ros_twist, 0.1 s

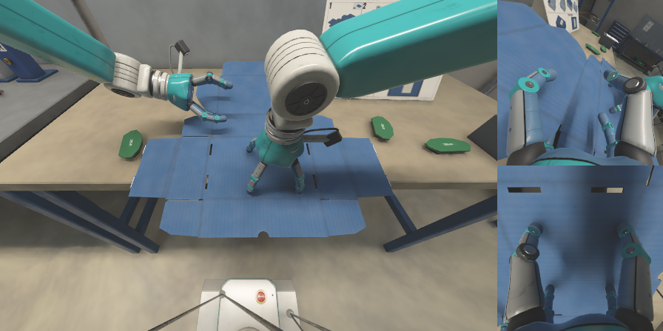R 386 -55 818, 19 0 -98, -70 70 -14, 126, tips 0 -73 123, 72 0 123, 0 73 123, -73 0 123. L 549 65 887, 9 -95 -31, -28 -33 90, 91, tips 0 52 124, 52 0 123, 0 -53 123, -52 0 124. Base. Head 0 50. Camera 153 0 1106, 64 0 -77, 0 -100 0

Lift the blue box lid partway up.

right_twist: {linear: {x: -0.001, y: 0.002, z: -0.005}, angular: {x: 0.02, y: 0.17, z: 0.03}}
right_gripper: {position: 0.126}
right_thumb: {thumb_x: 0.000, thumb_y: 0.000, thumb_z: 0.000}
right_index: {index_x: 0.000, index_y: 0.000, index_z: 0.000}
right_middle: {middle_x: 0.000, middle_y: 0.000, middle_z: 0.000}
right_ring: {ring_x: 0.000, ring_y: 0.000, ring_z: 0.000}
left_twist: {linear: {x: -0.018, y: 0.004, z: 0.004}, angular: {x: -0.08, y: -0.31, z: -0.04}}
left_gripper: {position: 0.090}
left_thumb: {thumb_x: 0.000, thumb_y: 0.000, thumb_z: 0.000}
left_index: {index_x: 0.000, index_y: 0.000, index_z: 0.000}
left_middle: {middle_x: 0.000, middle_y: 0.000, middle_z: 0.000}
left_ring: {ring_x: 0.000, ring_y: 0.000, ring_z: 0.000}
cmd_vel: {linear: {x: 0.000, y: 0.000}, angular: {z: 0.00}}
head: {pan: 0.00, tilt: 0.00}
